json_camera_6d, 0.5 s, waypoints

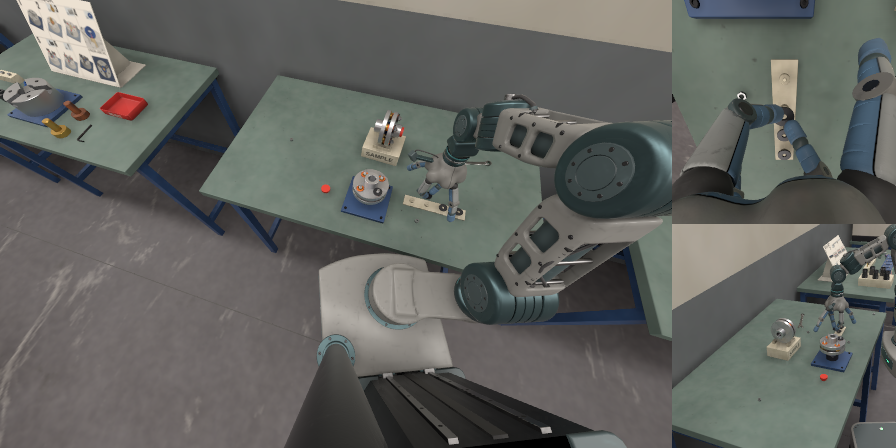R 298 -101 713, 0 42 91, 89 -42 19, 8, tips 0 -14 158, 107 0 151, 0 14 158, -103 0 153. Base. Camera 684, 0 -42 -91
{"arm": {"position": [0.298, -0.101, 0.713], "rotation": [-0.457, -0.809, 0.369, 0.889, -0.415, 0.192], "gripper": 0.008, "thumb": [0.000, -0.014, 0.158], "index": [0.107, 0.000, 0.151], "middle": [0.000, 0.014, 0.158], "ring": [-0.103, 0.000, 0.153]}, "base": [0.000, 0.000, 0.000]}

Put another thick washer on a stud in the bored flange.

{"arm": {"position": [0.198, -0.152, 0.666], "rotation": [-0.462, -0.805, 0.372, 0.887, -0.421, 0.189], "gripper": 0.000, "thumb": [0.000, -0.009, 0.155], "index": [0.103, 0.000, 0.153], "middle": [0.000, 0.005, 0.154], "ring": [-0.102, 0.000, 0.153]}, "base": [0.000, 0.000, 0.000]}
